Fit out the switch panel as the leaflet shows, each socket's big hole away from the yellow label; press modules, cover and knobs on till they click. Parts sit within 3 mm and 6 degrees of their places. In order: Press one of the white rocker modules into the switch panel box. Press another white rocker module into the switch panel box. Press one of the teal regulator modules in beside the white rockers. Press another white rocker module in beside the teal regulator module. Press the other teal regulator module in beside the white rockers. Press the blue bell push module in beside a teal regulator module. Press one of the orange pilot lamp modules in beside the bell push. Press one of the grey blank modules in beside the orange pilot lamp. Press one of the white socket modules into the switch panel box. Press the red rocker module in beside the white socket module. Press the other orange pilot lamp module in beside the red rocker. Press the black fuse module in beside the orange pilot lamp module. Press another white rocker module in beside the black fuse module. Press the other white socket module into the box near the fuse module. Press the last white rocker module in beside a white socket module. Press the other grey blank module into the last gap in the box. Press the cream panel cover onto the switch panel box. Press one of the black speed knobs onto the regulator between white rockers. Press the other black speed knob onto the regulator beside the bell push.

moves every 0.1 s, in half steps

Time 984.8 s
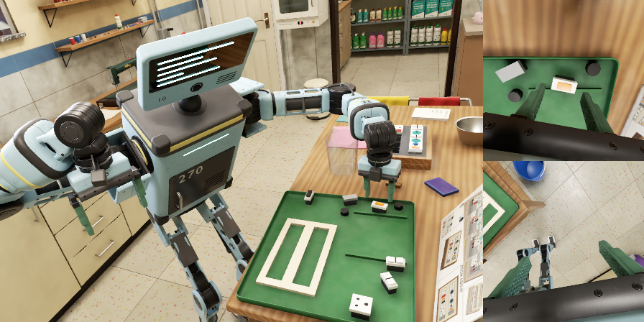C529 R416609402500600501422500438110e348590411 L579675478501600500582499443058e570619555

Le500460500
Le498460500
Le498462496
Le498466494
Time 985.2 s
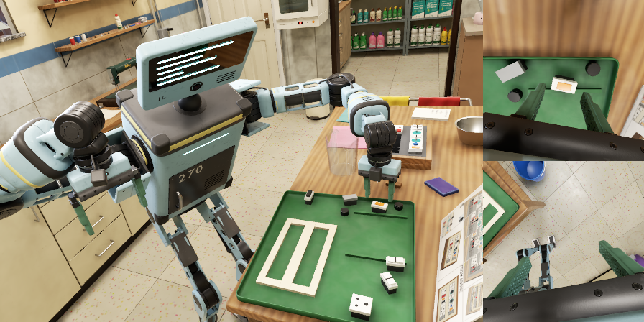C529 R416609402500600501422500438110e348590411 L579675478501600500582499443058e570610554

Le498466496
Re498496502 Le496470496
hold
hold
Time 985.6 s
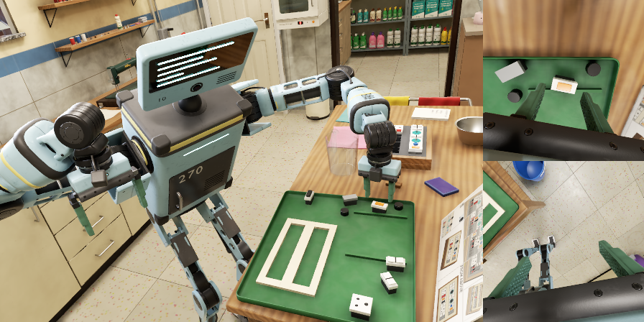C529 R416609402500600501422500438110e348590411 L579675478501600500582499443058e570605553

hold
hold
L502516502
L504530502502500502500
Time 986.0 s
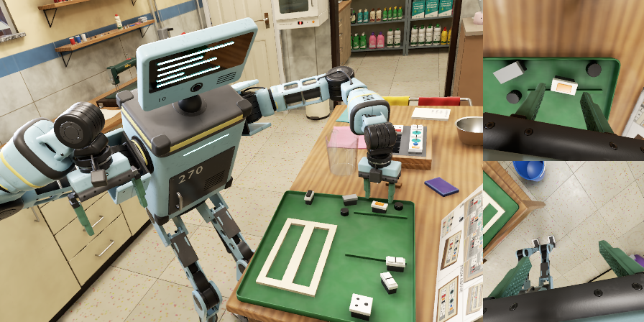C529 R416609402500600501422500438110e348590411 L579677479501600500582500443058e570606553

L502534502
L500528500
L500520500
L500512500
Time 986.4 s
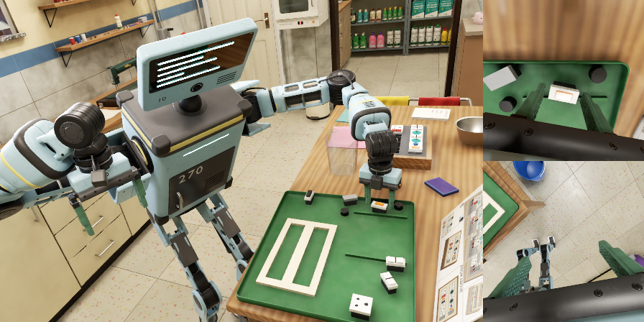C529 R416609402500600501422500438110e348590411 L579682479500600501582501443058e570608552

hold
hold
L500500500500500500460
L500500500500500500460
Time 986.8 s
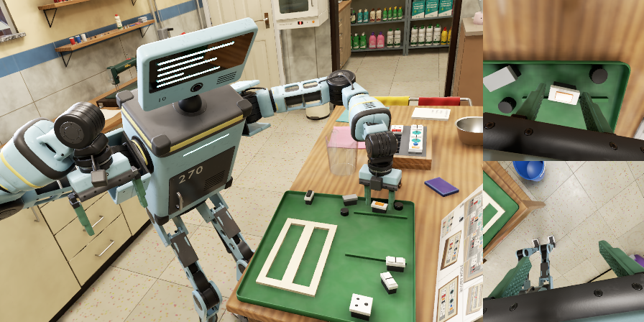C529 R416609402500600501422500438110e348590411 L579683479500600501582501443050e570609552

L500500500500500500460
L500500500500500500460
L500500500500500500490
L500500500500500500490
L500500500500500500490
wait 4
L500478500
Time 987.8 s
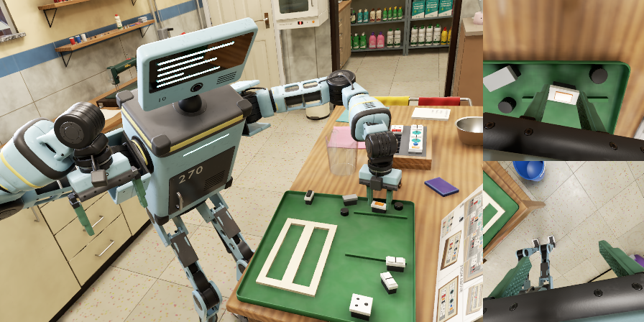C529 R416609402500600501422500438110e348590411 L579683479500600501582501443044e570609552

L500454500
L502428504500498500500e496466512
L507418516500496500500
L520424543500496500500
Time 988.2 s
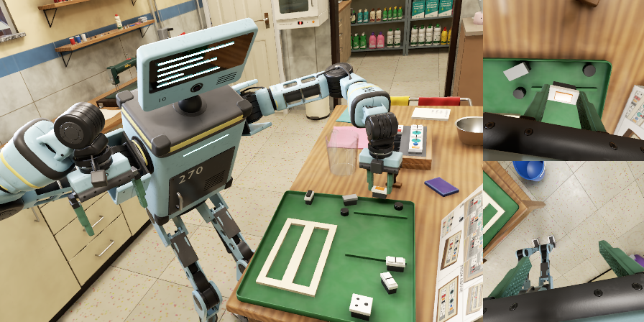C529 R416609402500600501422500438110e348590411 L580667481500600501583500445044e570603555

L535444569500496500500
L543466586500496500500
L546484592500496500500
L546494592502496500500e489514574
